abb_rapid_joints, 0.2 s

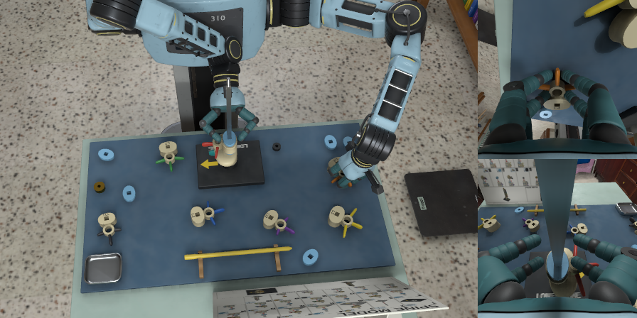R joints 139 -9 -113 127 -111 80 50, 395 46 146, 87 0 -50, -1 -100 0, 40, tips 19 -28 112, 19 28 113, -19 27 112, -19 -28 112. L joints 113 64 -123 96 -72 84 -41, 442 338 31, -19 -8 -98, 38 -92 0, 11, tips 19 13 131, 19 -14 131, -19 -18 132, -19 18 132. Torso joints 615. Base. Camera 1106 1 1219, -53 5 -85, 8 100 1
T_ROB_R: MoveAbsJ [139.5,-8.9,-112.7,126.6,-111.1,80.1,49.8], vmax, fine, tool0;
T_ROB_R: g_MoveTo 39.7;
T_ROB_R: Set_thumb [18.6,-28.0,112.2];
T_ROB_R: Set_index [18.6,27.9,112.5];
T_ROB_R: Set_middle [-18.6,27.4,112.2];
T_ROB_R: Set_ring [-18.6,-27.6,112.3];
T_ROB_L: MoveAbsJ [112.6,63.9,-122.9,96.2,-72.2,84.1,-40.5], vmax, fine, tool0;
T_ROB_L: g_MoveTo 11.0;
T_ROB_L: Set_thumb [18.6,12.9,131.1];
T_ROB_L: Set_index [18.6,-14.4,130.7];
T_ROB_L: Set_middle [-18.6,-18.3,132.4];
T_ROB_L: Set_ring [-18.6,18.1,132.1];
Set_torso [615.0];
Set_base [0.0,0.0,0.0];

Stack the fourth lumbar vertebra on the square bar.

T_ROB_R: g_MoveTo 39.9;
T_ROB_R: Set_thumb [18.6,-28.0,113.0];
T_ROB_R: Set_index [18.6,28.4,112.8];
T_ROB_R: Set_middle [-18.6,27.4,112.5];
T_ROB_R: Set_ring [-18.6,-27.9,112.4];
T_ROB_L: MoveAbsJ [112.6,63.9,-122.9,96.2,-72.3,84.0,-40.5], vmax, fine, tool0;
T_ROB_L: g_MoveTo 0.0;
T_ROB_L: Set_thumb [18.6,5.9,128.0];
T_ROB_L: Set_index [18.6,-3.4,126.8];
T_ROB_L: Set_middle [-18.6,-2.3,126.4];
T_ROB_L: Set_ring [-18.6,3.1,126.1];
Set_base [-0.1,0.1,0.0];
